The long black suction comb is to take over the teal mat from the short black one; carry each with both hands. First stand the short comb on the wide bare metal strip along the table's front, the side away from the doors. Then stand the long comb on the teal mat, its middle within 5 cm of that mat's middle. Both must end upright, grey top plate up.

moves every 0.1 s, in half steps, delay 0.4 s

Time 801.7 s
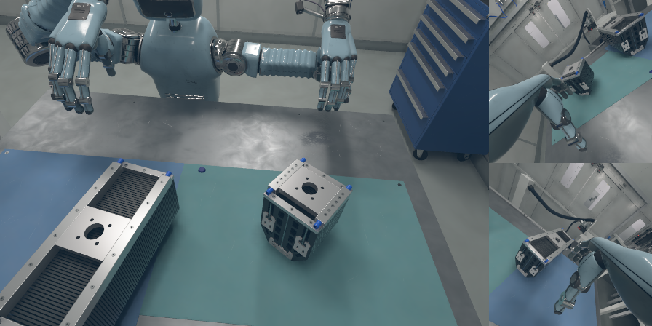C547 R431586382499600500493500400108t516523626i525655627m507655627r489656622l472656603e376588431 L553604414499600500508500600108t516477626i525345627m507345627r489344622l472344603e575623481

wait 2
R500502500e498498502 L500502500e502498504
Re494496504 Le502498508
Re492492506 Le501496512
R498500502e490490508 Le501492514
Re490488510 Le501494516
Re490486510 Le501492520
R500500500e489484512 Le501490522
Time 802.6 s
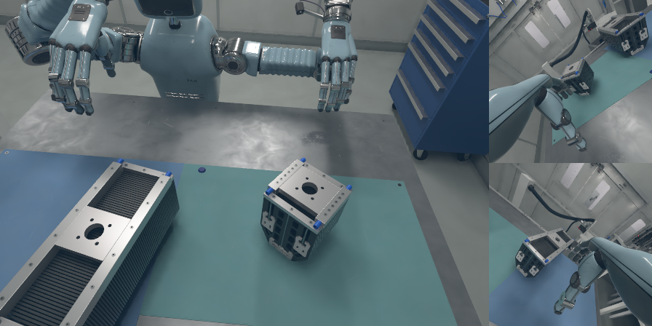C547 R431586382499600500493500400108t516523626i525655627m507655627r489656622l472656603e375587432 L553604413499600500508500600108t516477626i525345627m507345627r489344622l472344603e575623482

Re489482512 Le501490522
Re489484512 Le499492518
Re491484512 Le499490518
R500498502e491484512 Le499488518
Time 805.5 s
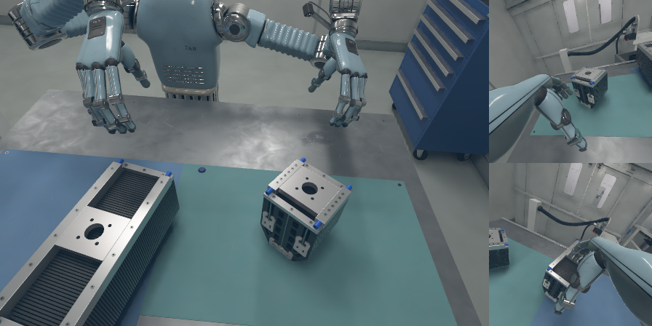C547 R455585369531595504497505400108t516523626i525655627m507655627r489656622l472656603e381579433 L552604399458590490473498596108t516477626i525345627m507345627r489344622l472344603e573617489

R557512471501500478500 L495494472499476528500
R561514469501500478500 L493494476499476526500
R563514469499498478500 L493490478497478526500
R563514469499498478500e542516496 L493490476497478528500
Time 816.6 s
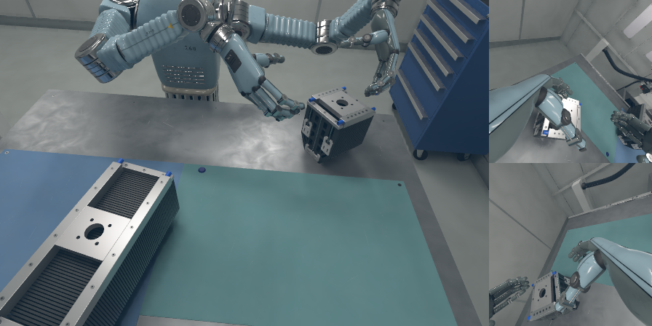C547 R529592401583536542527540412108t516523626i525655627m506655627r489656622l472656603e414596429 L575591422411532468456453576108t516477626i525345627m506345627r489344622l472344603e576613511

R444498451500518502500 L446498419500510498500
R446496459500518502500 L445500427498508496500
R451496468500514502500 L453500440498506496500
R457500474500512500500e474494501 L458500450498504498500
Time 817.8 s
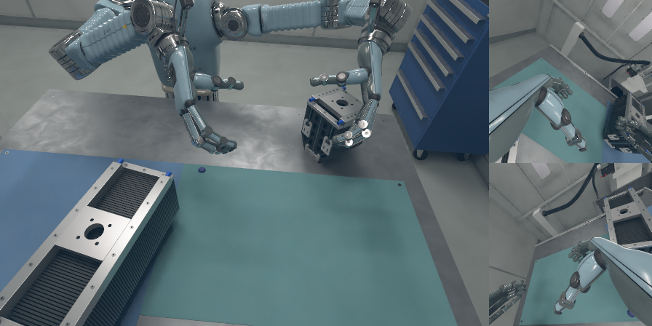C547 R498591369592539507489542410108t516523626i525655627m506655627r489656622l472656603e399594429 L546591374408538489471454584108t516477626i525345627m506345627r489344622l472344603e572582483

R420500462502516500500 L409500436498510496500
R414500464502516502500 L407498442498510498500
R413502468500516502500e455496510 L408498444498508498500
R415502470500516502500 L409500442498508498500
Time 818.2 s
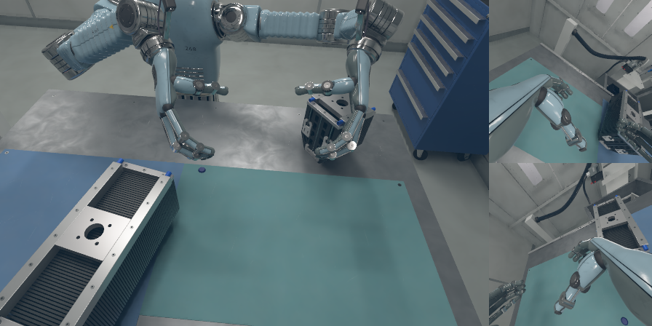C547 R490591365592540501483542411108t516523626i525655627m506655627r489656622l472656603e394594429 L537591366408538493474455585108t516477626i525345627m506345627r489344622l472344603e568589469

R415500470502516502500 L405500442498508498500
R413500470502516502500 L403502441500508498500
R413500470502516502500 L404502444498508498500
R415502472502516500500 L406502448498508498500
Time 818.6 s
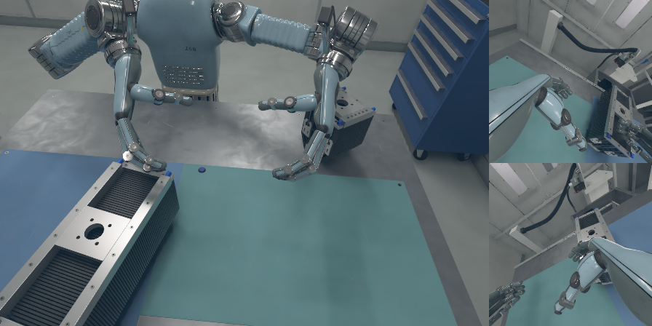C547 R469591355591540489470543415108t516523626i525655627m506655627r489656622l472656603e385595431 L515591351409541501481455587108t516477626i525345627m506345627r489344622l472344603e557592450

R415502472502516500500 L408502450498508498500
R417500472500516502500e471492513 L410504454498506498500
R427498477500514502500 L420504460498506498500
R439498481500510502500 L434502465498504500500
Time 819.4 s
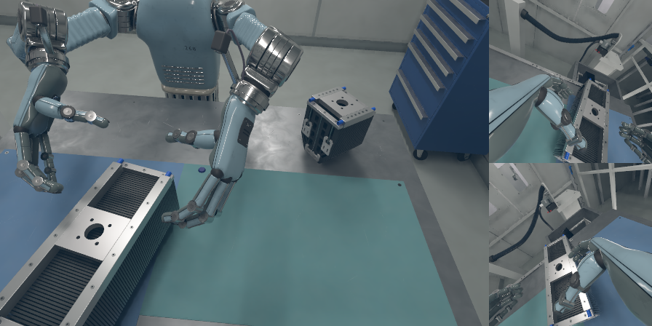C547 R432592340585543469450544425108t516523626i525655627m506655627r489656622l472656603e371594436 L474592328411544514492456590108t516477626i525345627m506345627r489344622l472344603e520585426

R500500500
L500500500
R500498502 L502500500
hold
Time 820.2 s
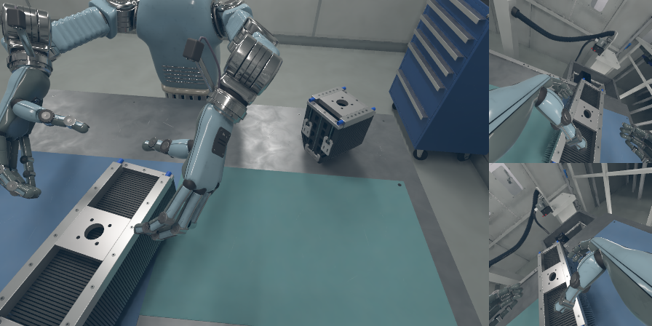C547 R425592338584543466448544427108t516523626i525655627m506655627r489656622l472656603e369594436 L467592325412545515493457590108t516477626i525345627m506345627r489344622l472344603e509581424

R510544494 L492544500500498500500
R516560491 L488560501
R518564491 L484568503
R514560495 L482564507e526544503
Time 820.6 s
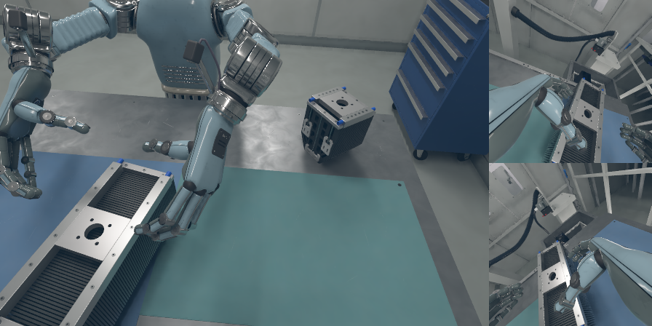C547 R426593338584543466448544427108t516523626i525655627m506655627r489656622l472656603e369594436 L467594325412545515493457590108t516477626i525345627m506345627r489344622l472344603e509582424

R510544498 L486544507
R508526498 L494522506
R512508497 L490510506
R520502497 L482502507
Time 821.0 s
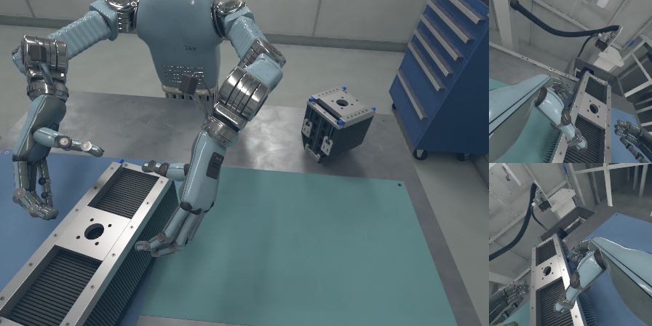C547 R429607336584543466448544427108t516523626i525655627m506655627r489656622l472656603e370601436 L464607325412545514492457590108t516477626i525345627m506345627r489344622l472344603e515593424

R528498497500494498500e510494494 L474498509502506502500
R530498499498488494500 L467496513502512506500
R532496499498488494500 L461494514500512508500i501503502
R540498500498486494500i502494503 L455494514500514508500
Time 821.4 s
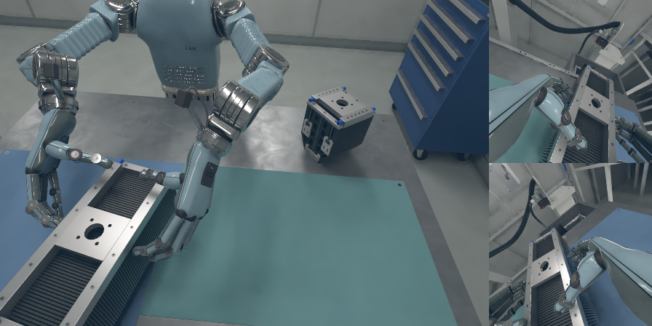C547 R431612335584543466448544427108t516523626i525655627m506655627r489656622l472656603e371605436 L461612326412545514492457590108t516477626i525345627m506345627r489344622l472344603e518597424

R540498498i503491505 L457496512i503509505m502504502
R536500498i504488506m502495503 Li504512506
R534502498i504486507m502493503 L457498512i504514507m503507504
R532500497496484492500i504484508m502492504 Li504515507m503508504
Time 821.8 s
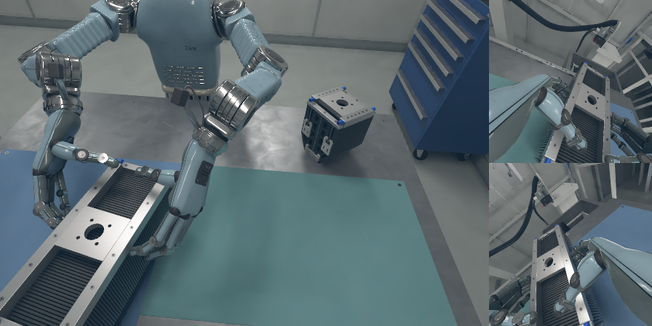C547 R435611335585542468450545426108t516523626i522663623m505659625r489656622l472656603e373605435 L459612327411543516495456590108t516477626i522337623m505341625r489344622l472344603e517598424

R532496497494484492500i505483508m502492504 L457494512500518508500i505517508m504508504
R534492500i505482508m502492504 L457490514498518510500i505518508m504509504
R538486500492482494500i505481508m503492504 L457484516495518512500i505519508m504509504
R538478500488480493500i506480508 L455478516495520512500i506520508
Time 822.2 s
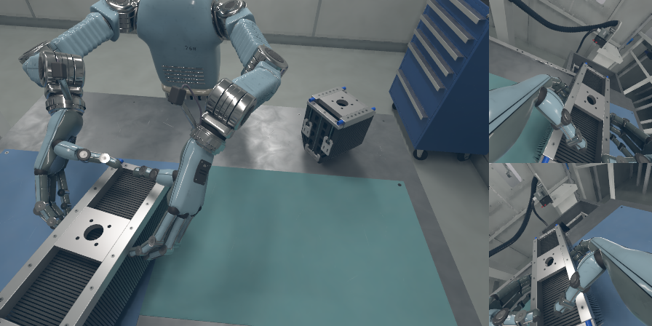C547 R435611335584543467449544426108t516523626i522663623m505659625r489656622l472656603e374604435 L458612327411544515493457590108t516477626i521337623m504340625r489344622l472344603e517598424

R540472502486480491500i506480508m503492503 L455470516493520514500i506521508m504510504
R542468504484480491500i506479508m503492503 L455466518489520514500i506521508m504510504
R542464504i507478508 L453462520i507522508m504510504
R542460504484478493500i507477508m503491503 L453458522i507522508m504511504
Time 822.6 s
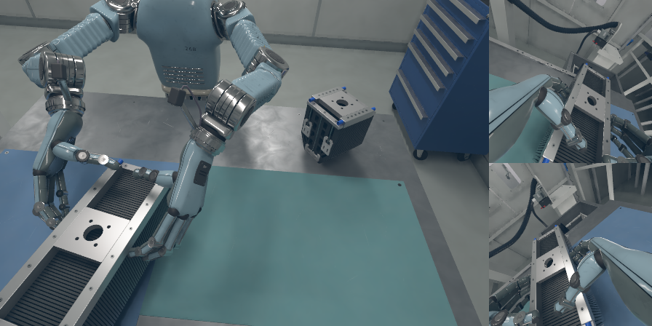C547 R435612334584543466448543427108t516523626i522661625m505657627r489656622l472656603e374604435 L458612326411544514493457590108t516477626i521339625m505342626r489344622l472344603e518598424

R542454506i507476508m504491503 L453452524489520514500i508523508
R542448510 L453446526i508524508
R545446514i508475509 L454442532i508525509m505513504
R547444520i509474509m504490503 L456442538i509526509
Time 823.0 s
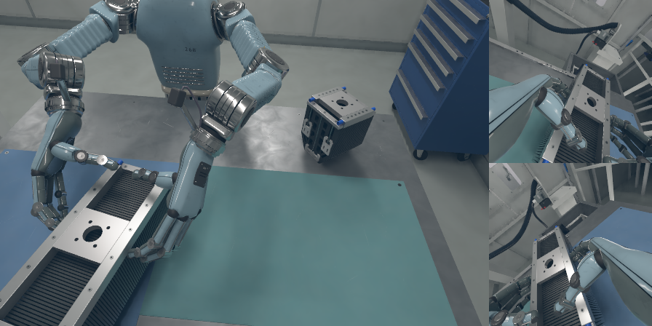C547 R434611334584542465448543427108t516523626i521660625m505657627r489656622l472656603e373604435 L458611325411544514493458590108t516477626i520341625m506342627r489344622l472344603e518598424

Ri509473509 Li509527509m504514504
Ri509472509m503490503 Li509527508
Li509528508m503514503
R546454536i509472508 L451438564i509527507
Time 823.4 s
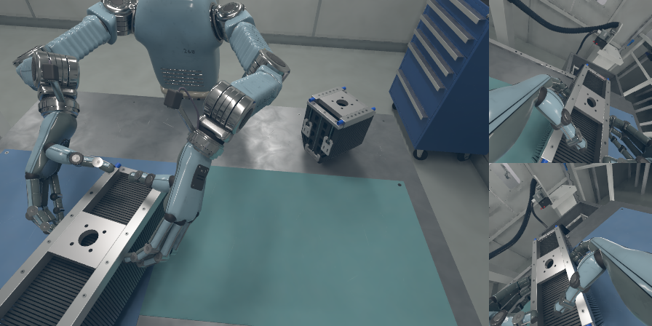C547 R434610331584543466448545427108t516523626i521660625m506657627r489656622l472656603e373603435 L458610322411543514493456590108t516477626i520341626m506342627r489344622l472344603e518596424

R501486532498502502500i509473507 L477472555492506498500i509524506m501507501
R497488530498502502500i509475506m500498500 Lm500503500
R511482525i505488502m498506498 Li501502500m497492498
R520502503i503498500m497508497 Li496482496m497490498
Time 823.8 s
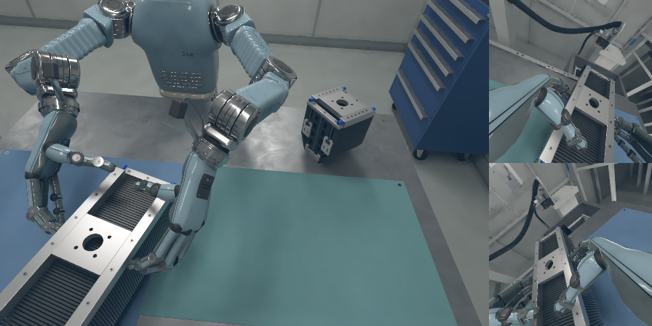C547 R435608331585542466449544426108t516523626i523656628m509651629r489656622l472656603e371602436 L461613319411544514492456589108t516477626i524347628m509351629r489344622l472344603e523597426

Ri496518496m498504499 Li494483496m497491498
R492542452i493522494 L484544457i495484495m500500501
R487532479i493519495m497509500 L485518483i495490496m500501501
R488528489i496509497m497513499 Li495489496m501502501
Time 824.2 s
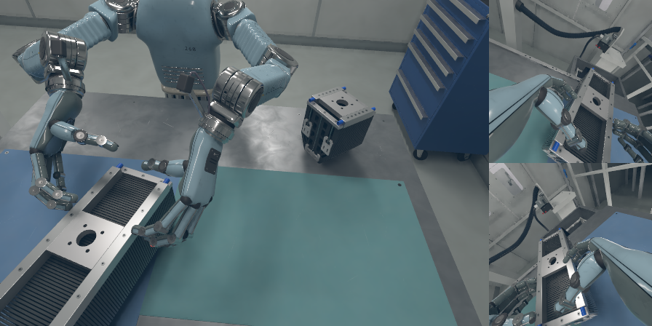C547 R435602341583542464447541426102t516523626i532631634m508653628r489656622l472656603e371602436 L461605332412546512492461592104t516477626i531363633m508349628r489344622l472344603e524597426

R488528491m496515498 L490520494i496489496m502504502
Ri499501499m495517498 L492520496i495489496m502506502
R490526494m494519497 Li495488496m503507503
Rm493520496 Li494489496m503508503
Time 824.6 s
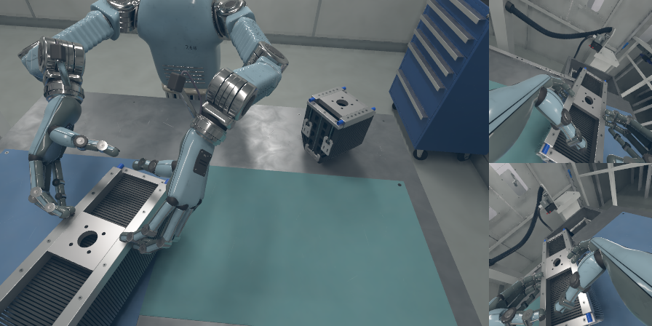C547 R436603335584541464448540424108t516523626i527652629m511645628r489656622l472656603e374602434 L459606327412546513494462592108t516477626i529352630m505341626r489344622l472344603e517596424

R490528494m492521496 Li493489496m503509503
R490528494m491522495 Li492489496m503510503
Rm490522495 Lm504511504
Rm489521494 Li491490495m504512504
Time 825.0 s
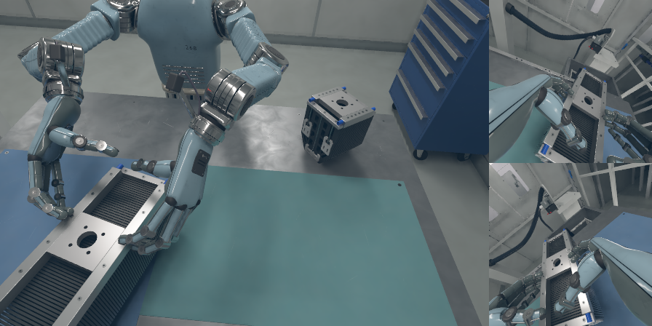C547 R436603335584540464449539424108t516523626i526655628m511647629r489656622l472656603e374603434 L458606327412546512493463593108t516477626i529348628m505340626r489344622l472344603e517596424

R490532492m489520494 Li490491495m504513504
Rm488519494 Li489492495m503514504
Rm487518494 Li489493496m503515504
Rm486516495 Li489494497m503515504
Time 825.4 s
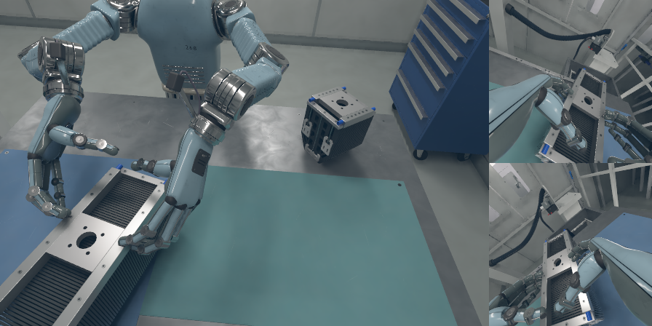C547 R436603335584540464449539423108t516523626i525655627m510653628r489656622l472656603e373603435 L458606327412546512493463593108t516477626i528344628m506340626r489344622l472344603e517597424

R490536492m485515495 Li489494497m503516504
hold
Rm486514496 Li489495497m503516504
Lm503516504
Rm486513496 Lm503516505
Rm486512497 L494526500i489495498m503516505
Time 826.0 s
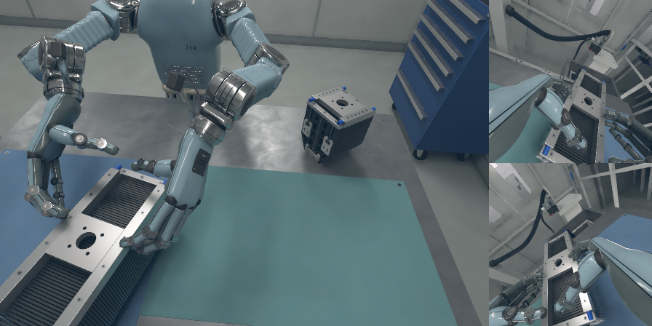C547 R436602335584540464449538423108t516523626i525655627m508657626r489656622l472656603e373602435 L459606326412546511493464593108t516477626i526343627m506342626r489344622l472344603e517597424

Li489495498m503516505
R492540494m487511497 Lm503516504
L492526502i490495497
Rm487510497
Rm487510498
Rm487509498 Li490495497
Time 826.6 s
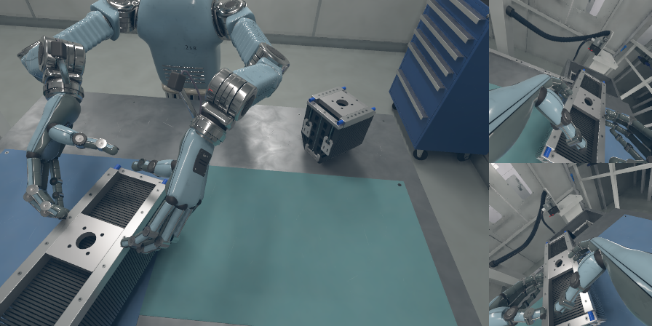C547 R436602335584540464449537422108t516523626i525655627m507658626r489656622l472656603e373602435 L459606326412546511493464593108t516477626i525344627m506344627r489344622l472344603e518597424

Lm503515504
Rm487508498
R492540496
Rm488508499 Li500501500m502510503
R496540496 Li503502501m503508503
Rm489507499 L490508500i503502501m502507503
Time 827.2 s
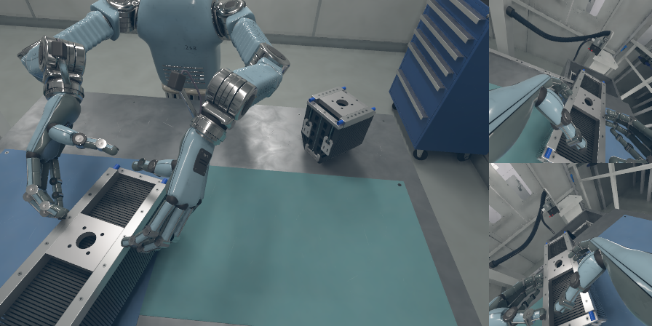C547 R436602335584540463448537423108t516523626i525655627m506658626r489656622l472656603e374602435 L459607326412547511493463593108t516477626i520342626m508348628r489344622l472344603e518597424

R500538494 L492508500i503501500m502505502
R502528496 L494506498i503501500m501504502
R502514496m490507500 L496506496i502500500m500503501
R496502496m491506500 L498504492502502502500m499501501
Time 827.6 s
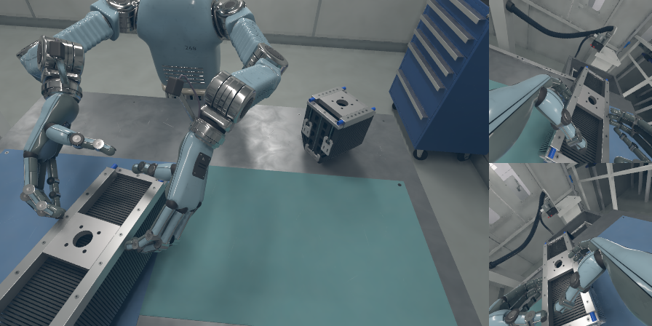C547 R434602335583541462447537423108t516523626i525655627m505657626r489656622l472656603e373602435 L459608326412547513493461592108t516477626i521344627m508351629r489344622l472344603e517597424

R488494499 L500502490m499499500
R476498501508502496500m493503499 L505498488500500500500m500498500
R468506503506504498500m497502499 L511498488498498500500m500497500
R464514502502502500500m504496500 L517498487m499495499
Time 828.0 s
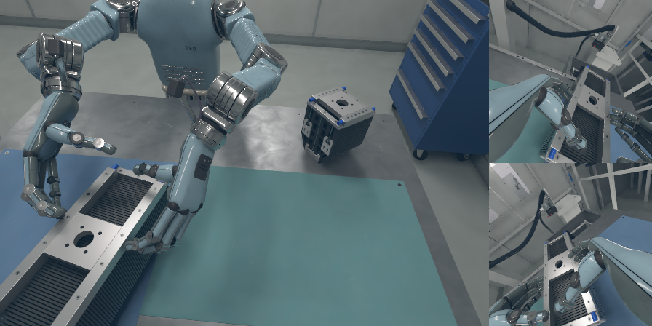C547 R435601335583542463447538424108t516523626i525655627m503658627r489656622l472656603e374601434 L459608326412546513493460591108t516477626i525345627m509351629r489344622l472344603e516596424

R464526502500502502500m507494501 L519498487498498500500m499495498
R470532503m506494501 L514498491498498500500
R480530501e479514513 L510500494498498500500
R490520502m502498500 L506500496
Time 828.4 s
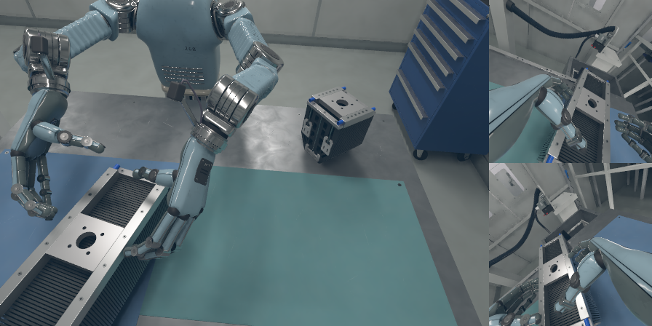C547 R430600334583542464447542426108t516523626i525655627m499662627r487656623l472656603e373600435 L460608323412546513492461592108t516477626i525345627m508349629r489344622l472344603e514595423

hold
hold
hold
hold
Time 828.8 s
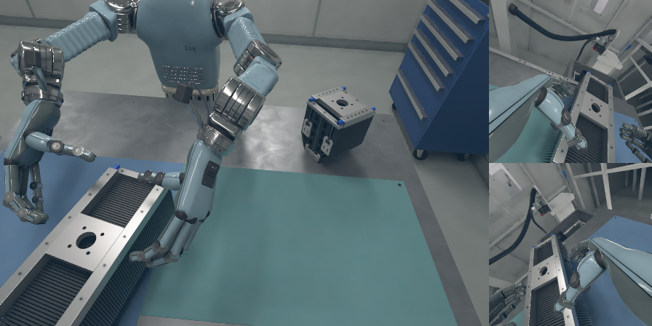C547 R424607335583543463446541426108t516523626i525655627m505656627r489656622l472656603e368603437 L463608321412546511491462592108t516477626i525345627m507345627r489344622l472344603e513593423

hold
R496502502 L496502500
hold
L496502502
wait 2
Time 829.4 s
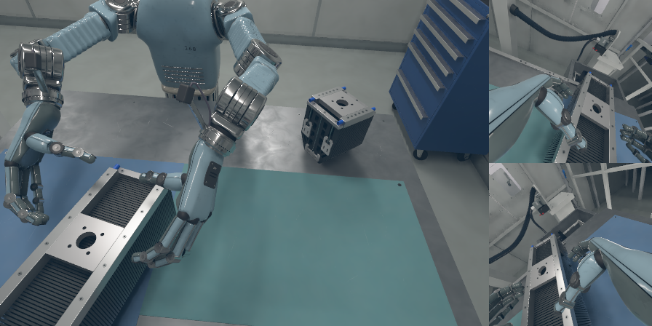C547 R424607335583543463446541426108t516523626i525655627m506655627r489656622l472656603e368603437 L464608321412546511491462592108t516477626i525345627m507345627r489344622l472344603e512593423

hold
hold
Le506488500
hold
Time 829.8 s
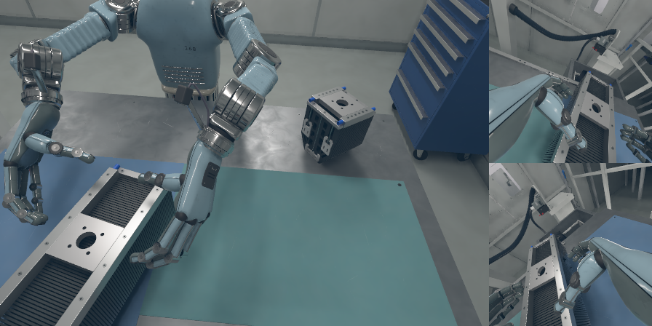C547 R424607335583543463446541427108t516523626i525655627m506655627r489656622l472656603e367604438 L463608321412546511491462592108t516477626i525345627m507345627r489344622l472344603e512593423

Le508484502
hold
hold
hold
R506506498 L496506500
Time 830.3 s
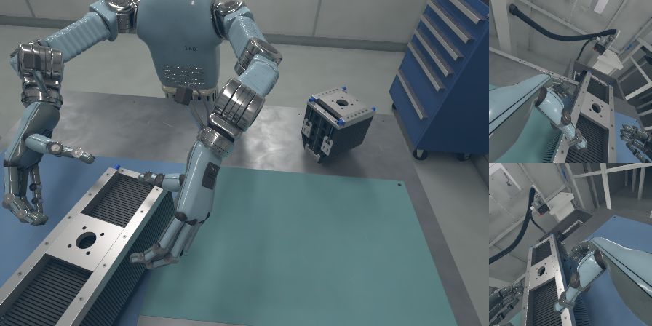C547 R424608335583543463446541427108t516523626i525655627m506655627r489656622l472656603e367604438 L463608321412546511491462592108t516477626i525345627m507345627r489344622l472344603e513592423

R514512495 L492512502
R521522489 L490520502
R523526487 L490524502
R520520491 L488520503
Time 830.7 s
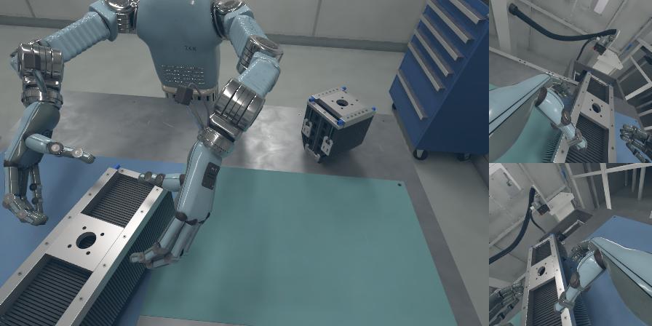C547 R424608335583543463446541427108t516523626i525655627m506655627r489656622l472656603e367604438 L463608321412546511491462592108t516477626i525345627m507345627r489344622l472344603e514590423

R512508495498500500500 L488512503
R514502497 L486502505
R518502497500498500500 L480500507e504496500
R528498497500494496500 L471500511502506504500e496496500
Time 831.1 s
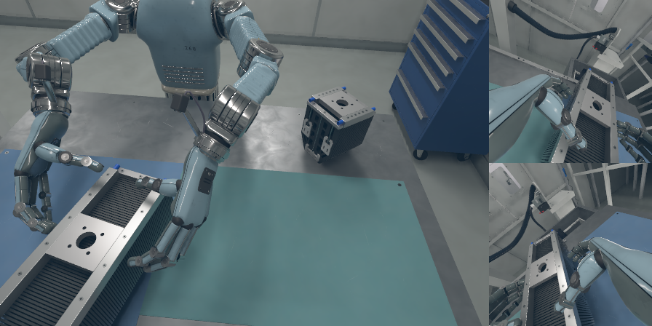C547 R428612332583543463446541426108t516523626i525655627m506655627r489656622l472656603e371606436 L461612321412546511491462592108t516477626i525345627m507345627r489344622l472344603e514593423

R536498500498490494500 L463496514502512506500
R538498500496486494500 L457498514502514506500i502504502
R538500498i502494504 L453498512502514506500
R536498498498486494500i503491505 L453500512i503509505m501504502
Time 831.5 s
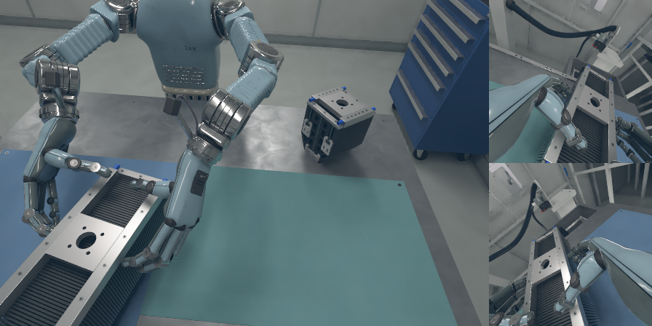C547 R431613331583542463447541426108t516523626i525655627m506655627r489656622l472656603e373606435 L458614321412546511491462592108t516477626i525344627m507345627r489344622l472344603e515594423

R536498498496484494500i504489506m502495503 L455500512i504511506m502505503
R532496495494484494500i504486507m502493503 L455496512498516508500i504512506m502506503
R532492495i504484508m502492504 L455494512i505514507m503507504
R532490497494482494500i505483508m503492504 L457492516498518508500i505515507
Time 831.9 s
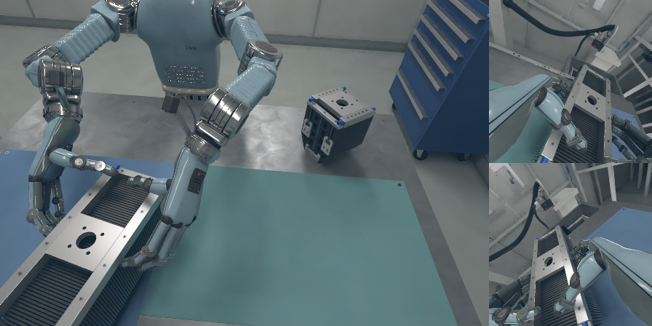C547 R434613332584541464448541425108t516523626i522663623m505659625r489656622l472656603e375607435 L456613323412545512493461592108t516477626i522338624m505341625r489344622l472344603e514593423

R536488504492482494500i505482508 L457492522i506515507m504508503
R541488516i505482507m503493503 L460490534i506516507m504508503
R545486530i506481508m503492503 L466490548i506517507m504509503
R550486548i505479508m503491503e482510509 L475490565i506520508m503511504
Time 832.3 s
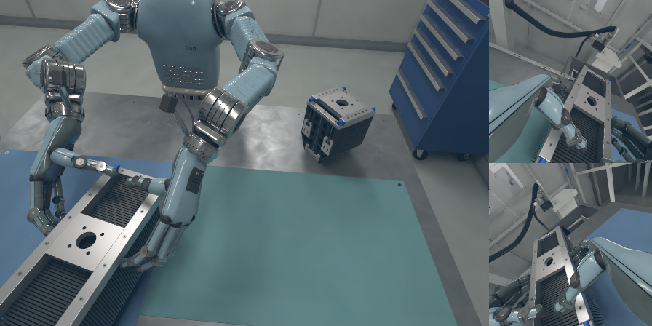C547 R434613332583542463447541426108t516523626i522663624m505659626r489656622l472656603e375606434 L456613322411545511492462592108t516477626i520339624m505341626r489344622l472344603e514593423

R553488563i504477508m502490503e479512511 L480490579i506524510m502515505
R557488575i503476508e481516511 L486488593i504526510m501516505
R558486581i502474509m500490503e486516509 L487486602i502529511m500517505
R558486583i501474508m500490502 L487484602i500531511m499518505
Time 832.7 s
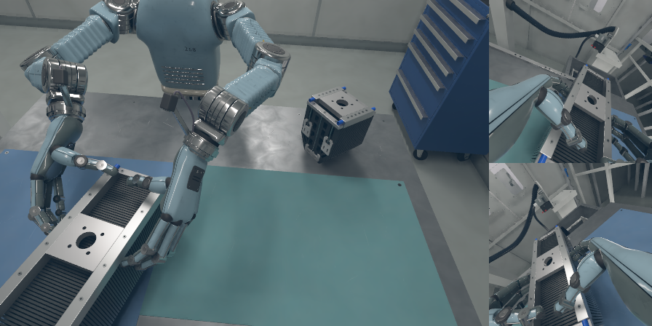C547 R434613333583542463446540426108t516523626i524662625m507658627r489656622l472656603e373607435 L456613324412546510491463592108t516477626i523336623m507338625r489344622l472344603e520594425

R556484579i501473508m499490502 L488482594i500533511m499519505
R551486564i500472509 L482482581500520508500i499533510m499519504
R548486550i501472509 L477484565i500534509m500517504
R544488536i500471509 L472486549498518508500i500534509m500516504
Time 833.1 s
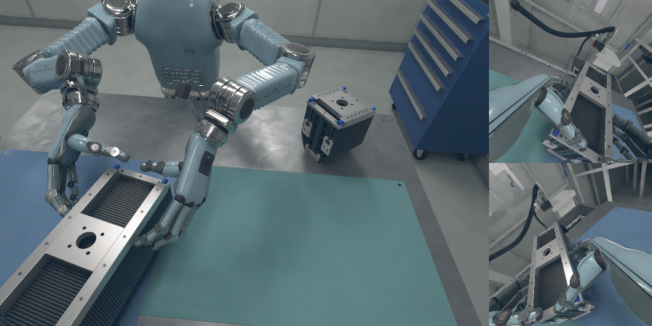C547 R436613342583541462446539426108t516523626i527661625m508657627r489656622l472656603e367609438 L460614333411545510491463593108t516477626i528335623m509338626r489344622l472344603e538594433

R543490524494480494500i500470509 L466486536i501533509
Ri500469509 Li501532508
Ri501468509m501494502 Li502532508m501511503
Ri501468509 Li502532508
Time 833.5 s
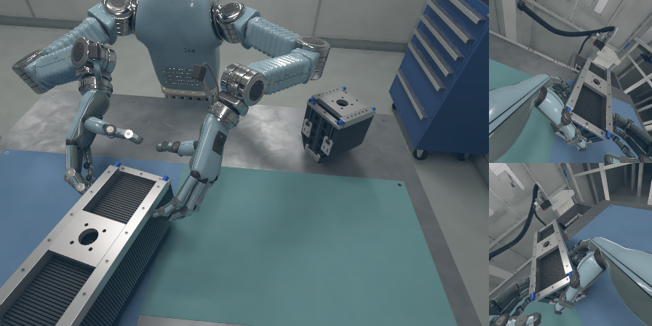C547 R440612355583541462446539426108t516523626i526660625m507654627r489656622l472656603e365610439 L465613347411545510492463592108t516477626i525341626m506346627r489344622l472344603e547594440

R540492510i501468509m501497502 L457486522m502507502
Ri501468509 Lm502506502
R544488510494480494500i501468509m501499502 L457484524i503530507m502504501
R546484510i501467509m501500502 L457480524496520508500m502503501
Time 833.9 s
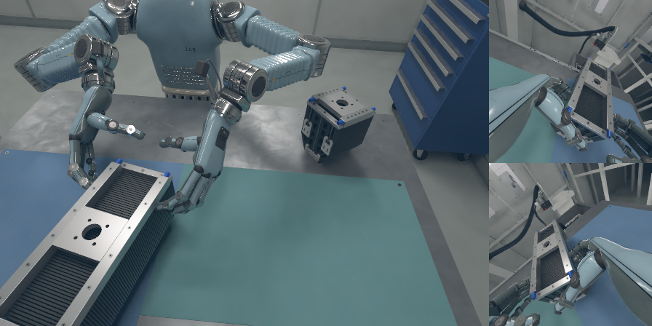C547 R440612357583541462446539425108t516523626i525658626m506652627r489656622l472656603e365611440 L466613349411545510491463592108t516477626i524344627m506350628r489344622l472344603e547594440

R546476510m502501502 L455472524m503502501
R546468510m502500501 L455462524496520510500m503501501
R543464514i502466509m502500501 L455458526m503500500
R543464518m502499500 L457458530m502500500
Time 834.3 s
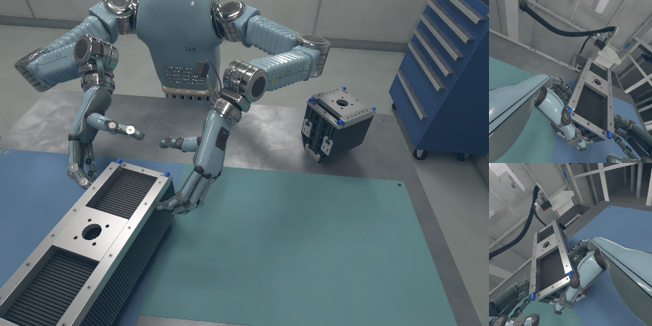C547 R440612357582542461446539425108t516523626i525657626m506651628r489656622l472656603e365611440 L466613349411545510491463592108t516477626i524345627m506350629r489344622l472344603e547594440

R545466526488478493500 L460460538
R546470538488476493500i505465509 L464464550i506530508m502500501e512498511
R548474552i505464510 L467468567490518510500i507530508
R547474562486476493500e485506511 L470468579490516510500m501500500
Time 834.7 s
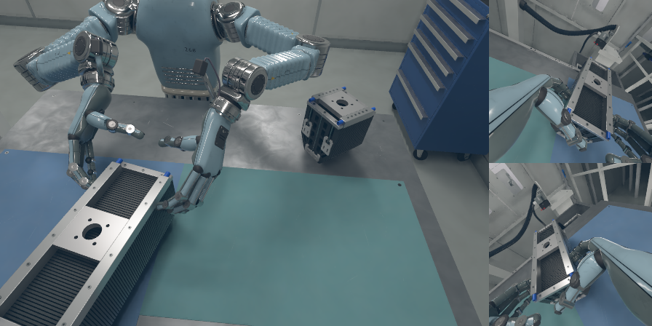C547 R441611357582542462445541427108t516523626i522657626m506655628r489656622l472656603e366609439 L466612349412546511491461592108t516477626i521345627m507348628r489344622l472344603e547593440

R549474570m501498500 L472468587489516512500i507531508m501500500
R549474574488476493500i506464509m500499500 L470468589489516512500i508531508
R547476570488474493500m500500499 L470472585
R545478560i507463509 L469474575490518510500m500499500
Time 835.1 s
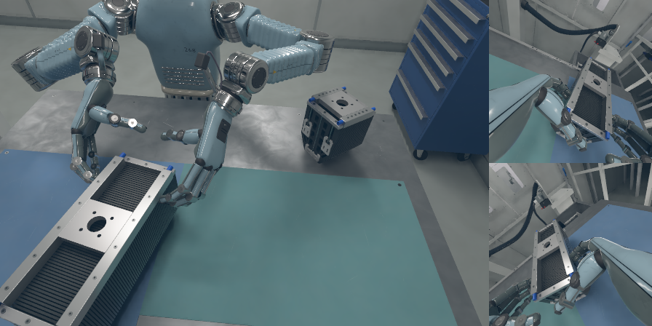C547 R441610361583542463447541426108t516523626i521657626m507655628r489656622l472656603e365609440 L467611353412546510490461591108t516477626i521344627m507346628r489344622l472344603e551591443

R542482544m500501500 L467478557492518508500i508532508
R542484534490476494500 L466480544i509532508
R539488524i507463508 L464484536490520510500m499499499
R537494518e494512506 L460490532490520510500i509533508
